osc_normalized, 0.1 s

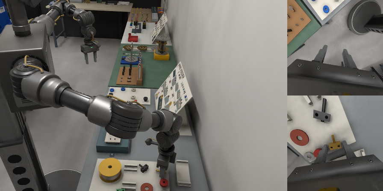R 545 -452 878, 0 0 -100, 60 80 0, 48. L 360 400 1063, 0 0 -100, -94 -34 0, 50. Camera 212 -1030 1705, 30 78 -54, 94 -33 4

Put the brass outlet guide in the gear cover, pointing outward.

[0.000, 0.000, 0.000, 0.000, 0.000, 0.000, 0.24, 0.000, 0.000, 0.000, 0.000, 0.000, 0.000, 0.09]
